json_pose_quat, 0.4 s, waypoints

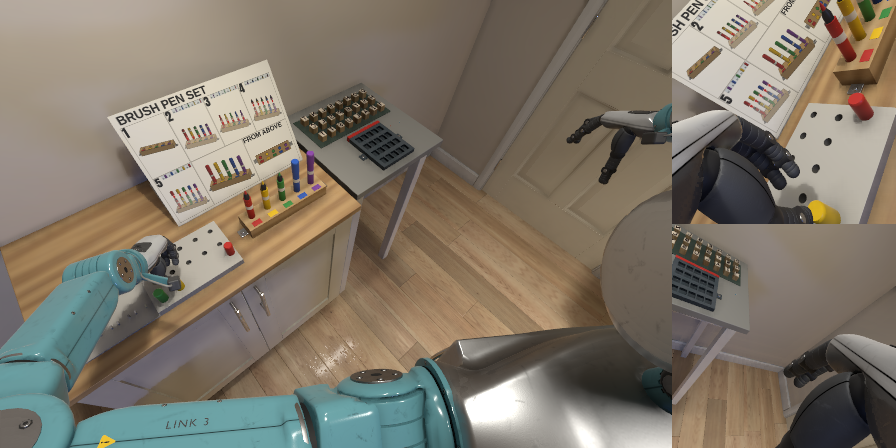R 484 -296 302, 0 0 -100, 100 0 0, 96, tips 15 -12 123, 21 106 124, 4 106 125. L 389 598 100, 1 0 -100, -100 -8 -1, 27, tips 15 -26 124, 24 -68 125, 6 -68 125. Base. Camera 53 309 742, 56 -11 -82, -10 -99 6
{"right": {"position": [0.484, -0.296, 0.302], "rotation": [0.001, 0.707, 0.707, 0.002], "gripper": 0.096, "thumb": [0.015, -0.012, 0.123], "index": [0.021, 0.106, 0.124], "middle": [0.004, 0.106, 0.125]}, "left": {"position": [0.389, 0.598, 0.100], "rotation": [0.003, -0.736, 0.676, -0.002], "gripper": 0.027, "thumb": [0.015, -0.026, 0.124], "index": [0.024, -0.068, 0.125], "middle": [0.006, -0.068, 0.125]}, "base": [0.000, 0.000, 0.000]}

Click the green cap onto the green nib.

{"left": {"position": [0.357, 0.633, 0.083], "rotation": [0.001, -0.736, 0.677, -0.001], "thumb": [0.015, -0.025, 0.124]}}
